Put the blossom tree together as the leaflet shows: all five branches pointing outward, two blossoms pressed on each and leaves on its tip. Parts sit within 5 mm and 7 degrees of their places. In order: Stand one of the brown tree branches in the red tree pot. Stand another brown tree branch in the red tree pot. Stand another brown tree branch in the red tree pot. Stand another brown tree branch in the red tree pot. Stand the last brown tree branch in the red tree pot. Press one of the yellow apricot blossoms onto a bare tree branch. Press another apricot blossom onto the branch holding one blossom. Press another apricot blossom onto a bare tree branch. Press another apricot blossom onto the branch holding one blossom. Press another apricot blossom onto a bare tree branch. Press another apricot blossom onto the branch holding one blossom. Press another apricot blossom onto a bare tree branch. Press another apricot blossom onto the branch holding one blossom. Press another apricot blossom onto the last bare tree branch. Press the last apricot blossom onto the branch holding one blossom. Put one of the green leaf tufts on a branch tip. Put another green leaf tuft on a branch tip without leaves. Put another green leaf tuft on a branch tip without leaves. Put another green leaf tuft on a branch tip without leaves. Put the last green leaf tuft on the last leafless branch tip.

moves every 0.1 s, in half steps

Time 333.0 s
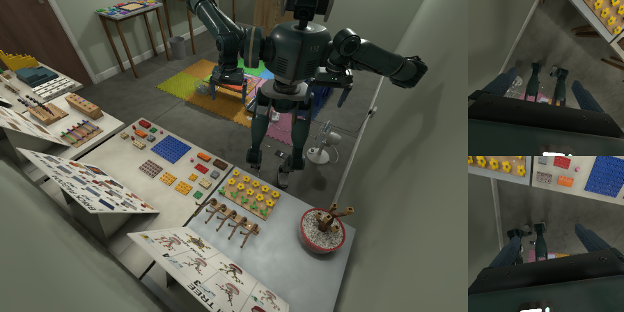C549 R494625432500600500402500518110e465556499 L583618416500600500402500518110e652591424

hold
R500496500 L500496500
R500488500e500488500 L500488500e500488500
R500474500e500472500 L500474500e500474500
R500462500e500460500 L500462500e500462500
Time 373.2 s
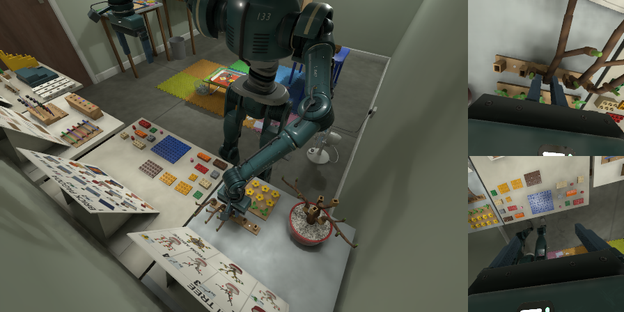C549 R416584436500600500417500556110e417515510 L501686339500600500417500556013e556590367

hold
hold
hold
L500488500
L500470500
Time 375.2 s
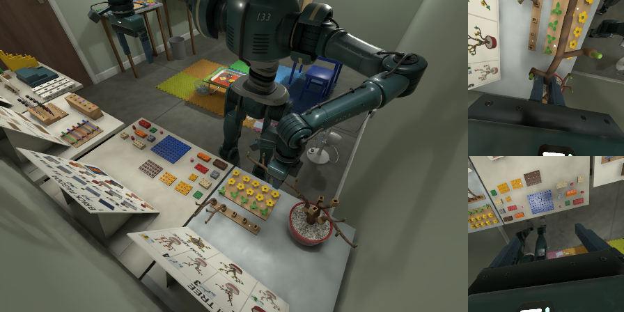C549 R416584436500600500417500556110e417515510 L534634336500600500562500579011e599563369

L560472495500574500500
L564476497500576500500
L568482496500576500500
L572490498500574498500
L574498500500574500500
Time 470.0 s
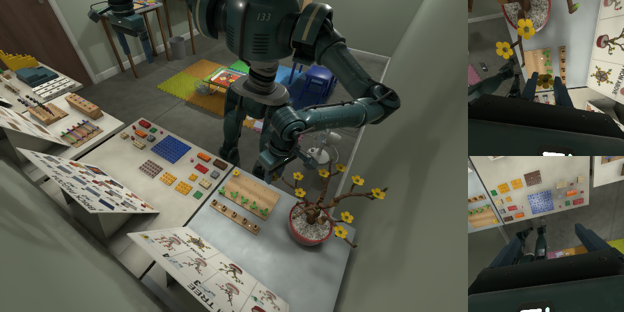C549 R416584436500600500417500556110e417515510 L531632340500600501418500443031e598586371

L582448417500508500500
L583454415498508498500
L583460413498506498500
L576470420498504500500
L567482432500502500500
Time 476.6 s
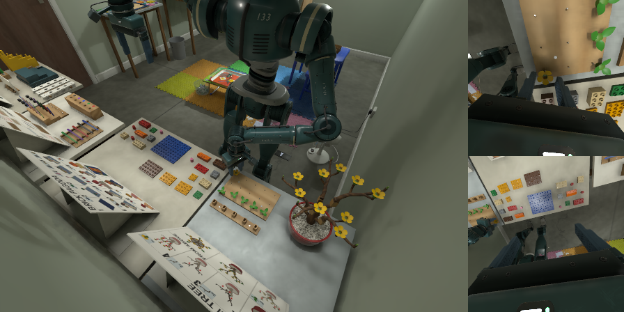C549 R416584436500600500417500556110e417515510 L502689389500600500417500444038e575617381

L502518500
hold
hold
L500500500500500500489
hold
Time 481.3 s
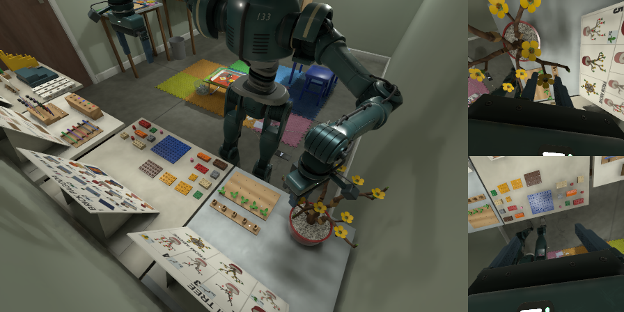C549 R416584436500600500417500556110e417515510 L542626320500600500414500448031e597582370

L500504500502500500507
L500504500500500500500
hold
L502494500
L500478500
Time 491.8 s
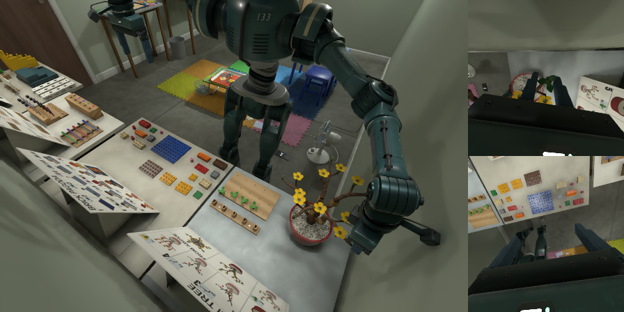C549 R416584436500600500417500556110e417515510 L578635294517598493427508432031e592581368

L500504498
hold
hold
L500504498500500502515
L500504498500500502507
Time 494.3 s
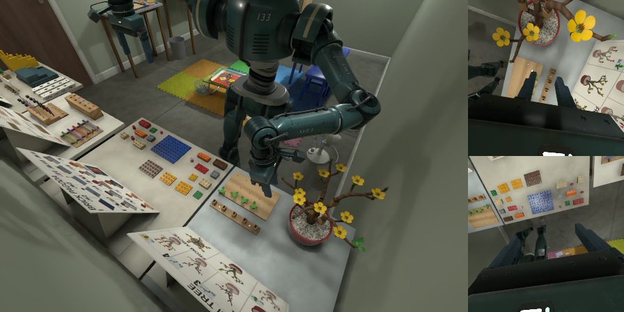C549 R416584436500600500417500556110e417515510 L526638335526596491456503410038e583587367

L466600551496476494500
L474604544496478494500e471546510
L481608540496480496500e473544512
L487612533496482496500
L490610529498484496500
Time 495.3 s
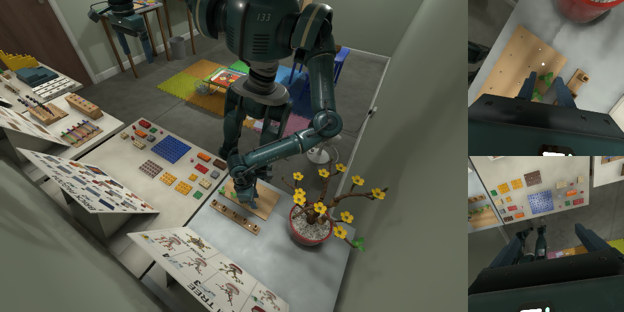C549 R416584436500600500417500556110e417515510 L520684349534594493479501402038e570608374

hold
hold
hold
L500506498500498500500
L500520498
L500530500
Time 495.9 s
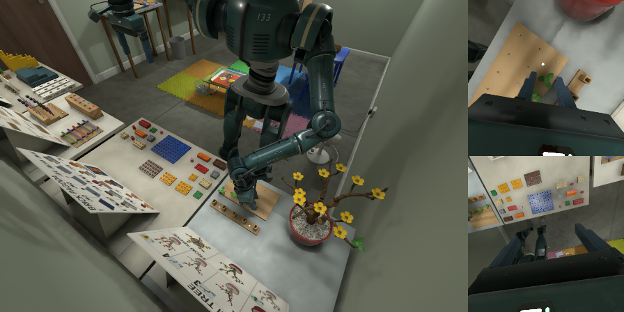C549 R416584436500600500417500556110e417515510 L520687348533594494479501402038e570609375

L500532500
L500522500
L500510500
hold
hold
L500500500500500500489
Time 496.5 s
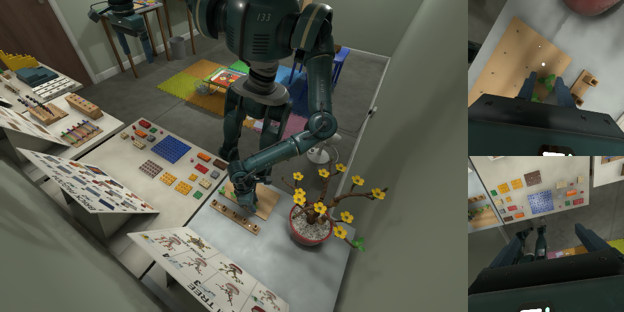C549 R416584436500600500417500556110e417515510 L520690348533594493479501402038e568611376

hold
hold
hold
L500496500
L500482500500500500495
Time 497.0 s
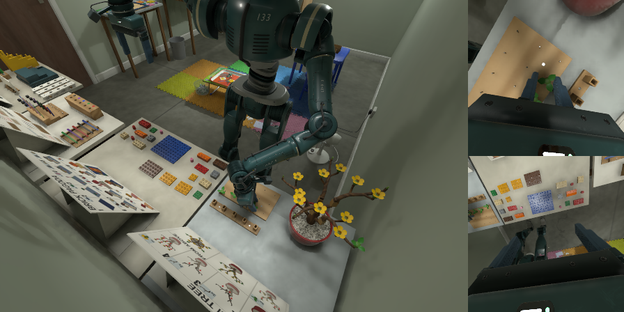C549 R416584436500600500417500556110e417515510 L521690349534594493479501402031e568611376

L500464498
L506436496
L513410491
L523392486e542452476
L533386481500498500500
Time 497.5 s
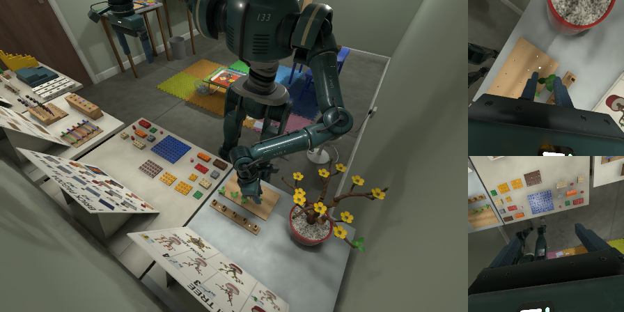C549 R416584436500600500417500556110e417515510 L524668346533594493479500402031e575604372

L542384474
L546388472
L554392472502494498500
L562396473500488498500
L572404474500482500500e552444498
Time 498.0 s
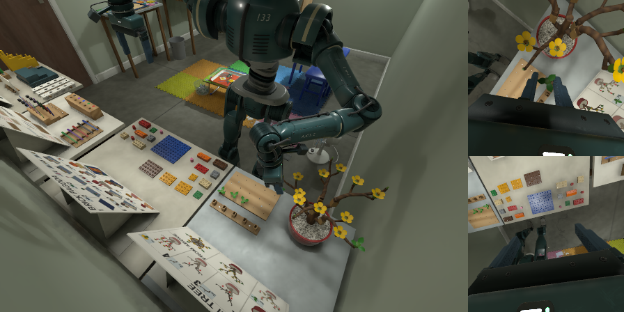C549 R416584436500600500417500556110e417515510 L538639339533594495485500401031e588592369

L580412473500478500500e560426501
L590422475502472500500e559432507
L598430474500470500500e560452517
L605442477500468500500e558466523
L611450479500468498500e556474527
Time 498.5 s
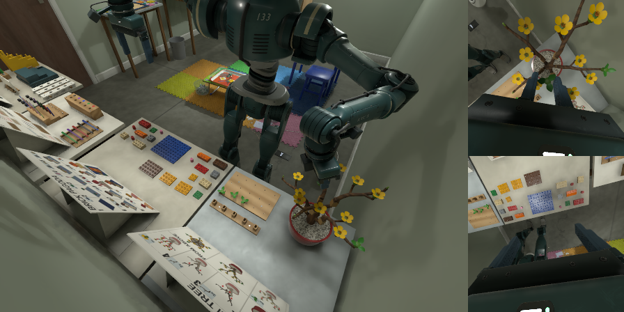C549 R416584436500600500417500556110e417515510 L563620332533594504512500401031e604577372

L615462483500470498500e557474531
L617470486500472500500
L619476488500474500500
L618480490500478500500
L600486494500484498500
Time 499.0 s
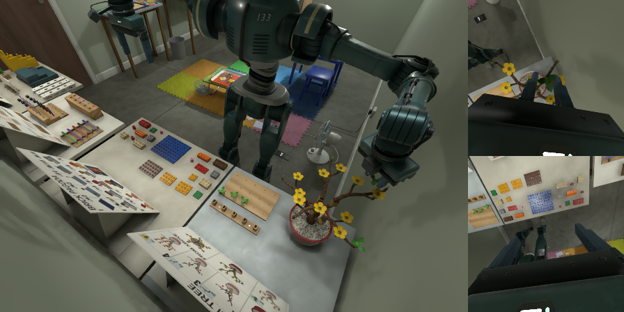C549 R416584436500600500417500556110e417515510 L594613328531594512535500406031e619571381

L578492498500490498500
L546502500
L520508500500498500500
L504508500
hold
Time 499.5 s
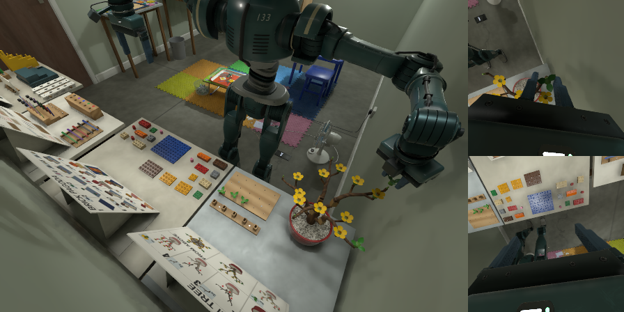C549 R416584436500600500417500556110e417515510 L602614327531594513538500408031e623570385

hold
L500500500
hold
L502504500
L502510498
L502512500
L500512500
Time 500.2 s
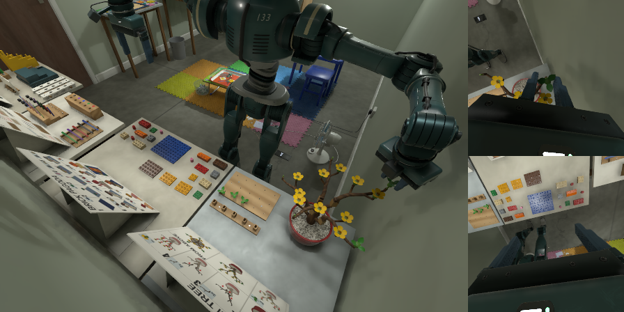C549 R416584436500600500417500556110e417515510 L603616327531594513538500408031e623570385

L500514500
L500514500
L500514500
L500518500
hold
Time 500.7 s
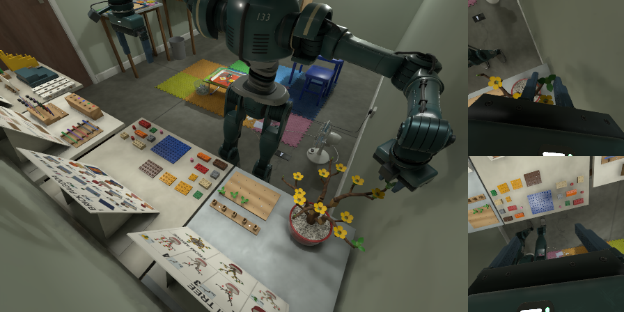C549 R416584436500600499417500556110e417515510 L603619327531594513538500407031e623571385

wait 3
L500504498
L500506498
hold
L500506500
hold
hold
L500496500
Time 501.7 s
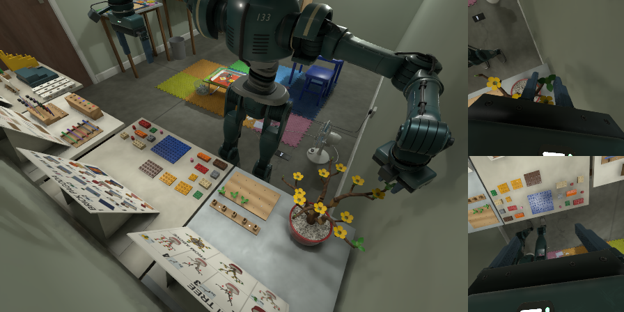C549 R416584436500600500417500556110e417515510 L603619327531594513538500408031e623571385

L500486498
L500478498
L500474500
L500480502
L498488502
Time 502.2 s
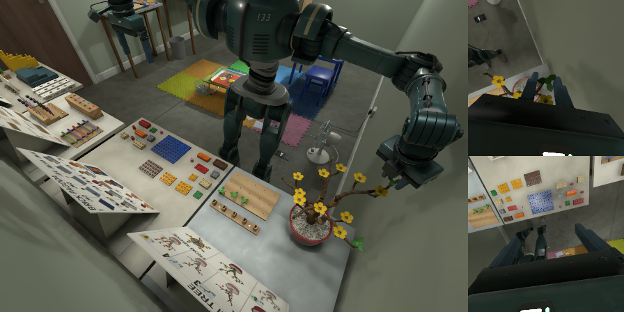C549 R416584436500600500417500556110e417515510 L603614327531594513538500408031e623570385

L498494500
hold
hold
hold
L500504500498500506500
L500508500495500516500
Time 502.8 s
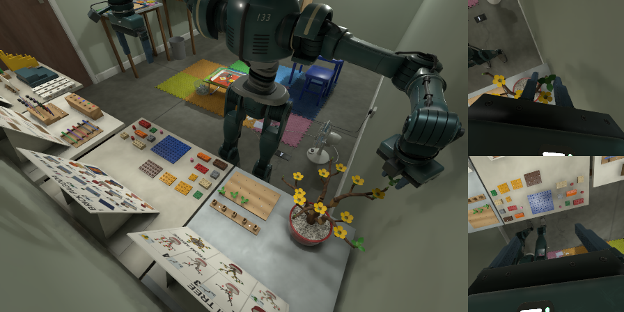C549 R416584436500600500417500556110e417515510 L602614327530595513538500408031e623570385

L500512500495500518500
L500512500
L500514500
L500514500
L500514500
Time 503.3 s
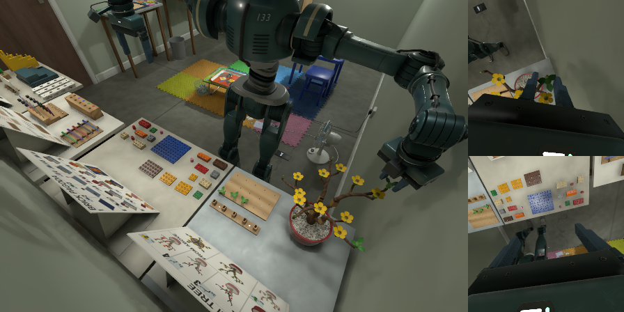C549 R416584436500600500417500556110e417515510 L602617327522597511538502407031e625570387

L500516500
L500518500
hold
hold
hold
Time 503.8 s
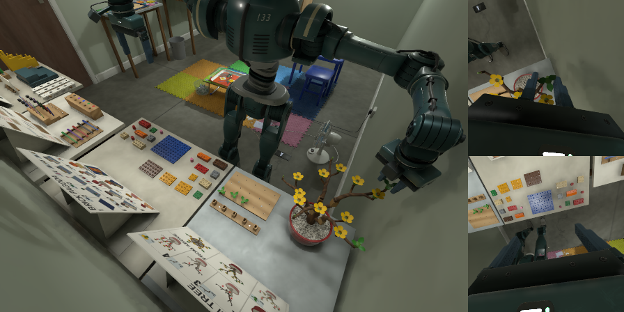C549 R416584436500600500417500556110e417515510 L602619327522597511538502407031e626570387

L500494500
L502484500
L502478500
L500478500500500498500
L500482500503500488500
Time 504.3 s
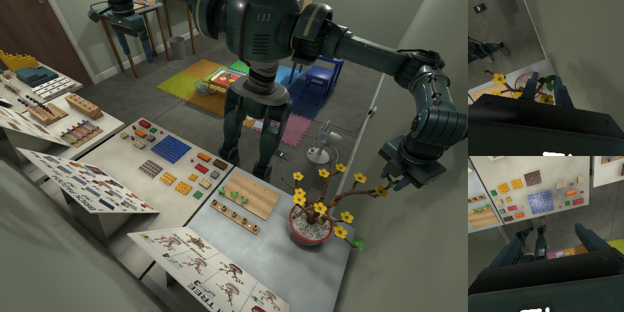C549 R416584436500600500417500556110e417515510 L602616327522597511538502407031e625570387

L500486500504500480500
L500492500503500484500
hold
hold
hold
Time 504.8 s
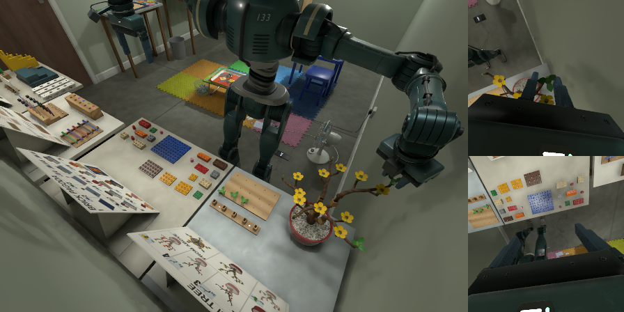C549 R416584436500600500417500556110e417515510 L603614327531594512538500407031e623570385

hold
hold
L500502500
hold
L500502500
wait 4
L500502500
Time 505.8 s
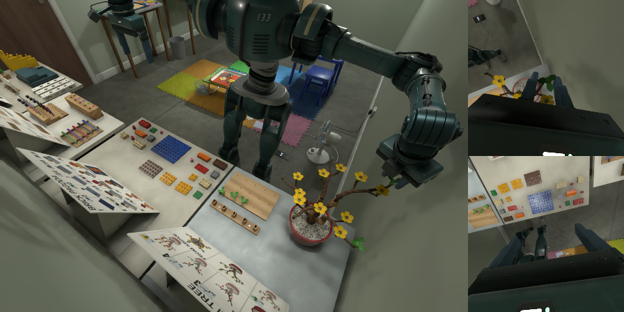C549 R416584436500600500417500556110e417515510 L602614327531594512538500407031e623570385

L500504500
L500506500
L500506500
L500508502
L502510502
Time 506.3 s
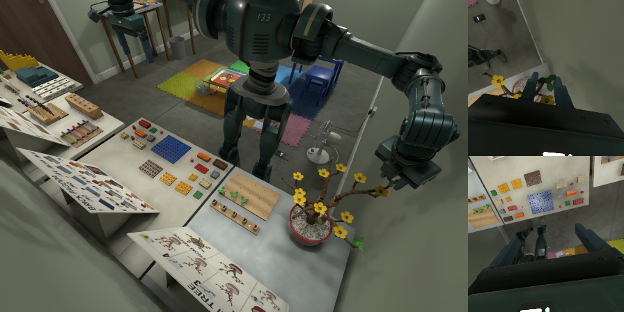C549 R416584436500600500417500556110e417515510 L602616327531594512538500407031e623571385

L502510500
L500508498
L500506500
hold
hold
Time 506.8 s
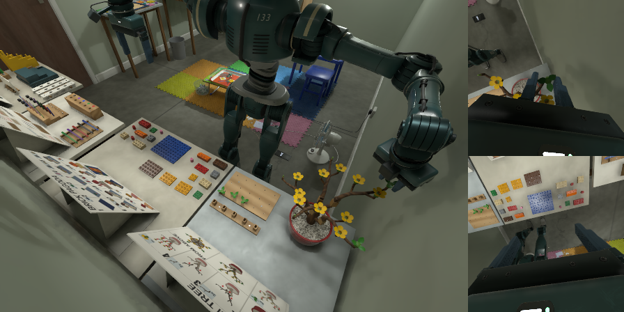C549 R416584436500600500417500556110e417515510 L602617327531594512538500407031e623571385

hold
L500500500
L500502498
L500506498
L500506500
L500506500
L500504500
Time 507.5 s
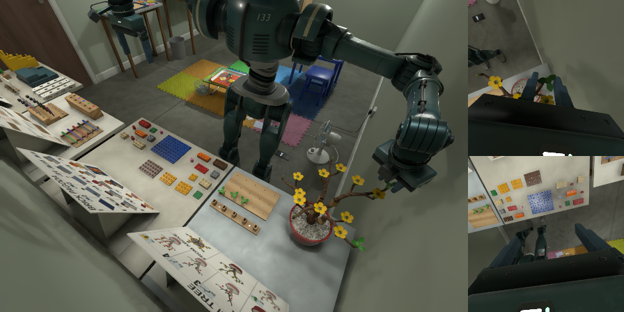C549 R416584436500600500417500556110e417515510 L602619327531594513538500407031e623571385

hold
L500502500
hold
hold
L500500500502500500514
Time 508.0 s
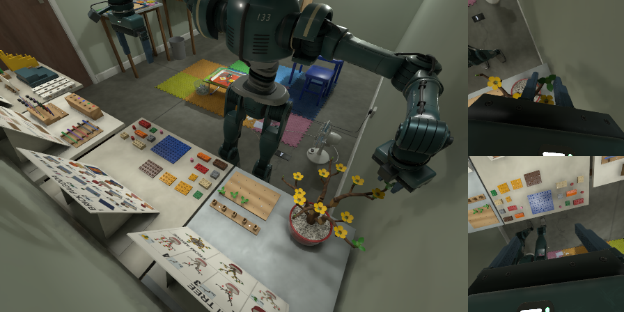C549 R416584436500600500417500556110e417515510 L603619327532594512538500407031e623571385

L500500500502500500508
hold
hold
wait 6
L500498500
L502498500
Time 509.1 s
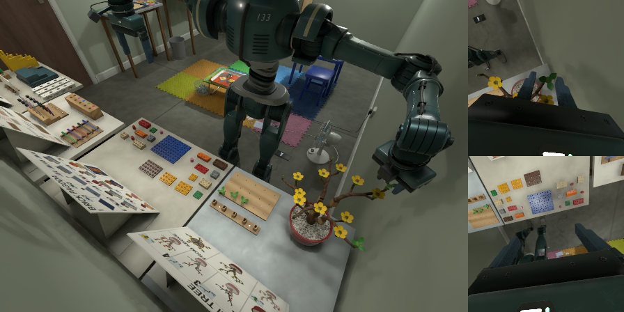C549 R416584436500600500417500556110e417515510 L603619327532594513538500407039e623571385

L502500500498502500500
L502500500
L502500500500502500500
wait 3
L500500500500500500488
hold
hold
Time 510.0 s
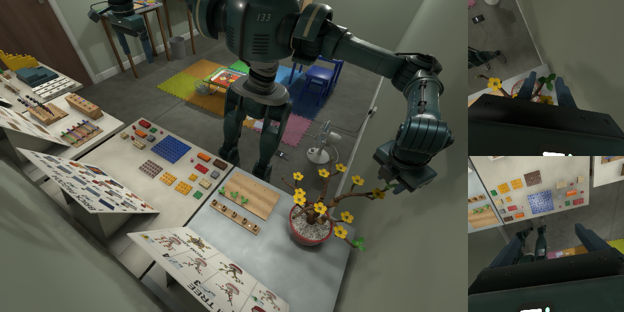C549 R416584436500600500417500556110e417515510 L603619327532594512537500407039e623571385

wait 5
L500500500500500500495
hold
L500502500
L500504500
L500506500
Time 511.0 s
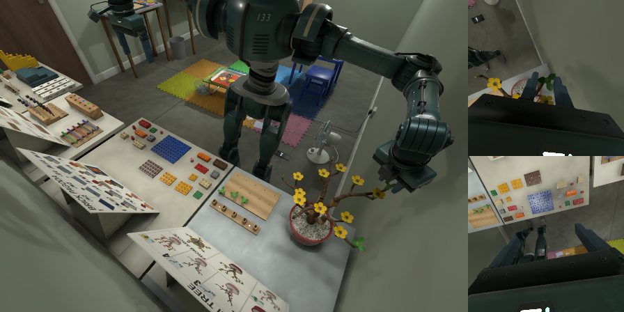C549 R416584436500600500417500556110e417515510 L603619327532594512537500407031e623571385

L500506500
L500506500
hold
hold
L500500500
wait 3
L500502500500500500515
L500502500500500500507
hold
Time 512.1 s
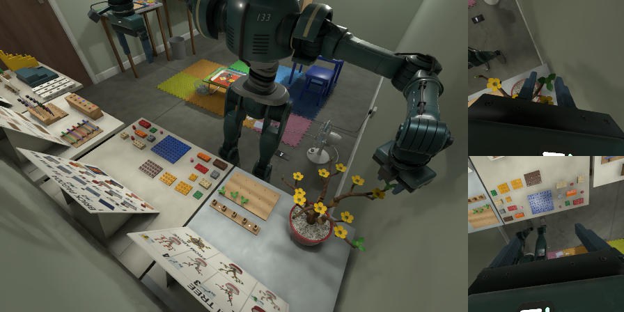C549 R416584436500600500417500556110e417515510 L603619327532594512537500407038e623571385

hold
L500494500
L502482500
L498470500500502502500
L488462501500504502500
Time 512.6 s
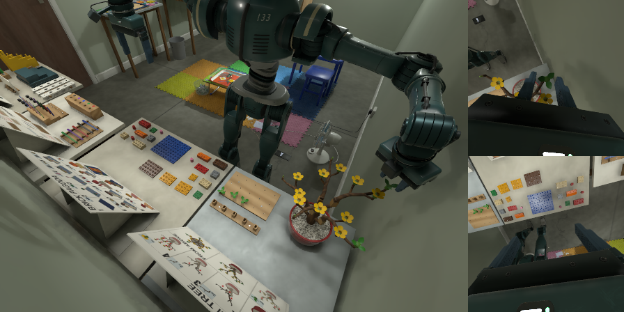C549 R416584436500600500417500556110e417515510 L603615327531594512536500407038e623571385

L466464505500508502500
L431478510498518502500
L401498512498530504500
L387514513498540506500e474506476
L383528514501548508500e470506474
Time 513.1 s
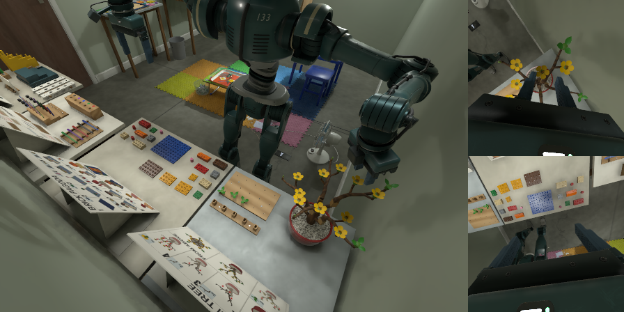C549 R416584436500600500417500556110e417515510 L581613330530595503511500401038e619572381

L385536515501556510500
L385544517501562512500
L387550519503566512500
L389556521505568512500
L393564523505570512500
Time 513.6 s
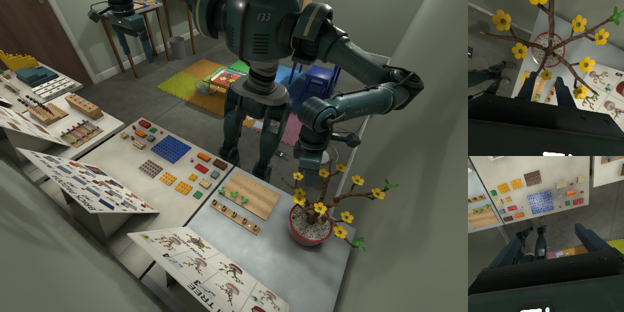C549 R416584436500600500417500556110e417515510 L551626336518598491454501411038e609577375

L398568526505572512500
L400572528509574511500e458526481
L406576528509572509500
L412582529509568507500
L419588535511566507500
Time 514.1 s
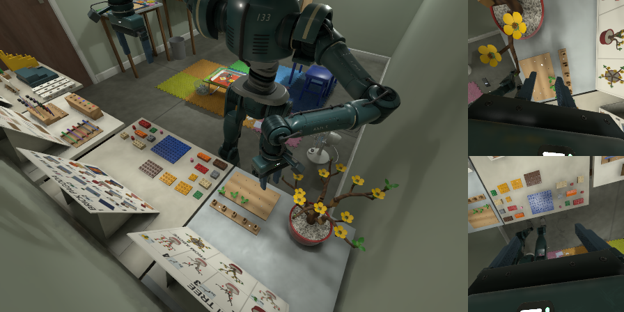C549 R416584436500600500417500556110e417515510 L526646345504600492409501458038e597585370

L429594534510562505500
L438600533510556503500
L450606530508550501500
L462606525506540502500
L476600520504530502500e464536507
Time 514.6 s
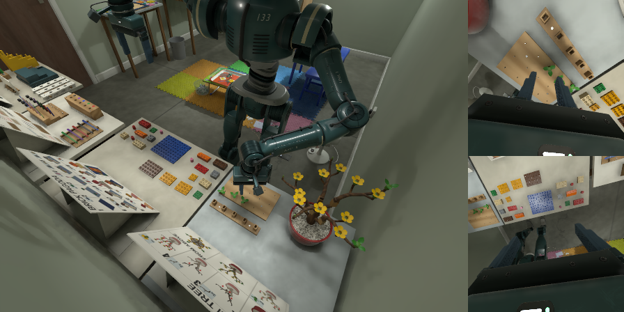C549 R416584436500600500417500556110e417515510 L513674353501600500400501503038e583598370

L487580511502520502500
L496552504
L500528500
L500510500500500500500
hold
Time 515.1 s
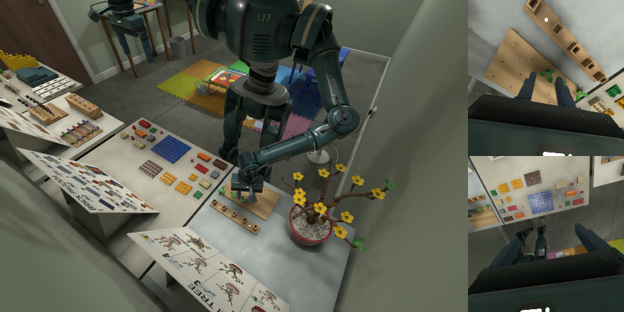C549 R416584436500600500417500556110e417515510 L512684354500600500400500509038e579602372

hold
L500500500
L500512498
L498526500500502500500
L498532500
L500530500
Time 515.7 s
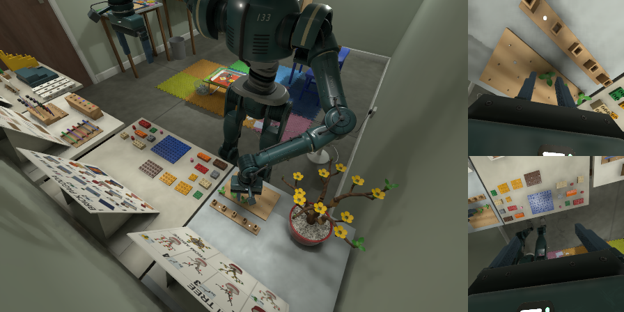C549 R416584436500600500417500556110e417515510 L511688354500600500401500510038e578604373

L500518500
hold
L500502500
hold
L500500500500500500489
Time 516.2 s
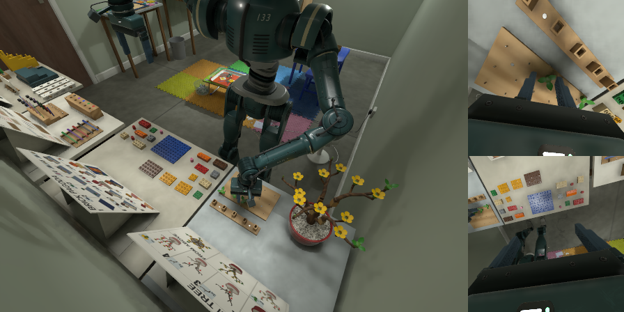C549 R416584436500600500417500556110e417515510 L511690354500600500401500510038e577605373

hold
hold
hold
hold
L500488500500500500496
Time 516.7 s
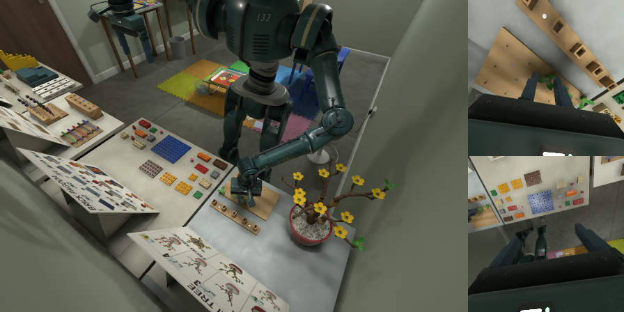C549 R416584436500600500417500556110e417515510 L511690354500600500401500510031e577605373

L500470500
L502442494
L505416488500502500500
L512398477500506500500
L519394466500512500500e529446484
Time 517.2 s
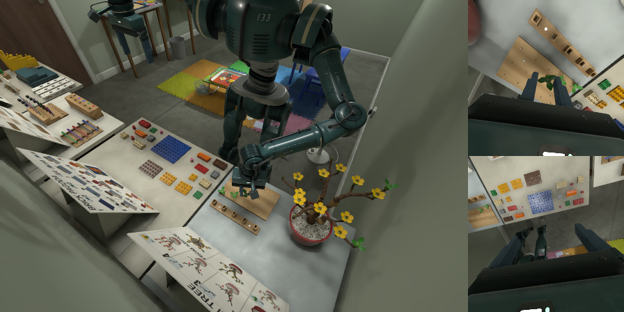C549 R416584436500600500417500556110e417515510 L513670350500600500401500513031e582598370

L523394458502514500500
L526396454502516500500
L528398450500518500500
L528400448500520500500
L530402445500520500500
